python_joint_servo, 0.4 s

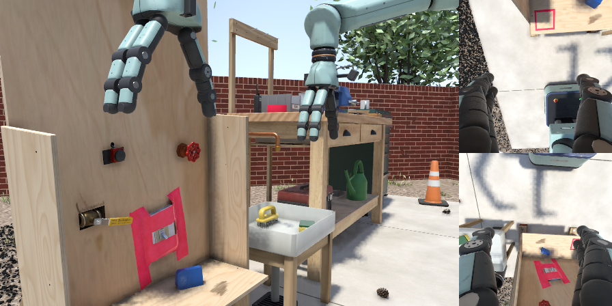R joints -8 32 11 81 -53 91 -91, 624 -159 465, 0 0 -100, 0 100 0, 152, tips 0 -92 177, 15 90 178, -15 90 178. L joints -9 35 -15 58 -44 105 54, 676 330 513, 0 0 -100, 0 -100 0, 152, tips 0 92 177, 15 -91 178, -15 -91 178. Torso joints 191. Camera 299 706 477, 58 -81 -7, -81 -58 1
right.servo_j([-0.137, 0.553, 0.197, 1.408, -0.919, 1.585, -1.588])
right.gripper.move(0.152)
right.move_thumb(0.000, -0.092, 0.177)
right.move_index(0.015, 0.090, 0.178)
right.move_middle(-0.015, 0.090, 0.178)
left.servo_j([-0.148, 0.617, -0.263, 1.009, -0.773, 1.825, 0.941])
left.gripper.move(0.152)
left.move_thumb(0.000, 0.092, 0.177)
left.move_index(0.015, -0.091, 0.178)
left.move_middle(-0.015, -0.091, 0.178)
torso.move(0.191)

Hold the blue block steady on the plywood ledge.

right.servo_j([-0.138, 0.551, 0.198, 1.400, -0.923, 1.597, -1.595])
left.servo_j([-0.150, 0.617, -0.264, 1.002, -0.778, 1.836, 0.936])
torso.move(0.148)
